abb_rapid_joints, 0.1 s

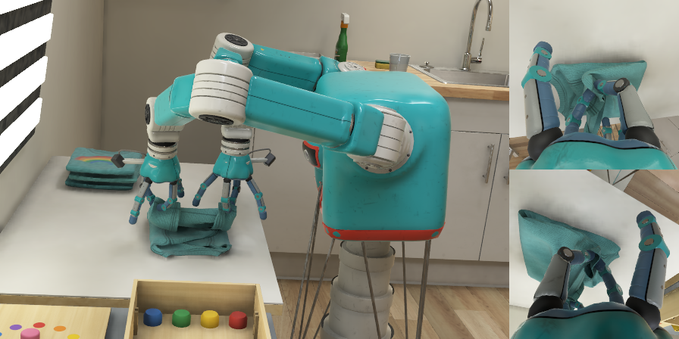R joints 110 11 -86 95 100 -75 29, 321 90 822, 2 -1 -100, 25 97 -1, 0, tips 0 -8 120, 75 0 122, 0 5 118, -76 0 122. L joints 104 51 -98 104 -77 57 38, 472 114 822, 6 -20 -98, 85 -50 15, 0, tips 0 8 120, 75 0 122, 0 -6 118, -77 0 121. Torso joints 311. Base. Camera 269 1579 1343, 0 -96 -28, -100 -3 8
T_ROB_R: MoveAbsJ [110.1,11.3,-86.2,95.3,100.1,-75.1,28.8], vmax, fine, tool0;
T_ROB_R: g_MoveTo 0.0;
T_ROB_R: Set_thumb [0.0,-7.8,119.6];
T_ROB_R: Set_index [75.2,0.0,121.5];
T_ROB_R: Set_middle [0.0,5.2,118.1];
T_ROB_R: Set_ring [-75.6,0.0,121.7];
T_ROB_L: MoveAbsJ [103.8,51.1,-97.9,104.0,-76.9,57.4,38.0], vmax, fine, tool0;
T_ROB_L: g_MoveTo 0.0;
T_ROB_L: Set_thumb [0.0,7.9,120.4];
T_ROB_L: Set_index [74.9,0.0,122.2];
T_ROB_L: Set_middle [0.0,-5.6,118.1];
T_ROB_L: Set_ring [-77.4,0.0,121.4];
Set_torso [311.4];
Set_base [0.0,0.0,0.0];

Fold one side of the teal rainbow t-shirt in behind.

T_ROB_R: MoveAbsJ [109.2,9.5,-86.6,93.3,99.7,-74.7,28.3], vmax, fine, tool0;
T_ROB_R: Set_thumb [0.0,13.2,102.7];
T_ROB_R: Set_index [75.3,0.0,121.4];
T_ROB_R: Set_middle [0.0,-22.3,93.1];
T_ROB_R: Set_ring [-75.7,0.0,121.6];
T_ROB_L: MoveAbsJ [102.7,52.0,-98.5,104.8,-78.0,56.6,37.7], vmax, fine, tool0;
T_ROB_L: Set_thumb [0.0,-14.4,102.3];
T_ROB_L: Set_middle [0.0,22.0,93.1];
T_ROB_L: Set_ring [-77.1,0.0,121.6];
Set_base [-0.1,0.0,0.0];
